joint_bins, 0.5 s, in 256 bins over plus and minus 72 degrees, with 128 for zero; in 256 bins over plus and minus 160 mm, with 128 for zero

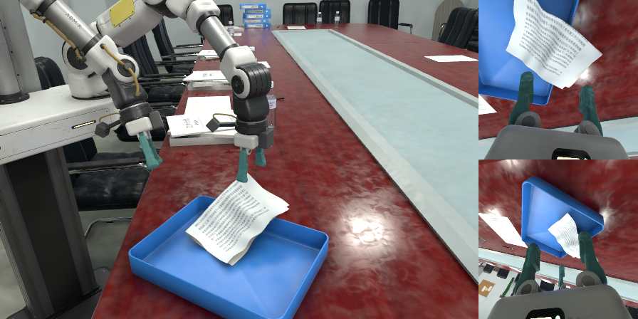R joints -48 30 2 110 -43 30 31, 398 119 194, 42 -1 -91, -73 59 -35, 60. L joints 34 53 33 82 -33 55 -159, 538 275 163, 0 0 -100, -23 97 0, 72. Torso joints 681. Camera 1015 -258 535, -62 65 -44, 72 69 -2

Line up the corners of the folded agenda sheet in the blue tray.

88 145 98 126 74 119 182 191 128 128 128 128 128 128 128 255 128
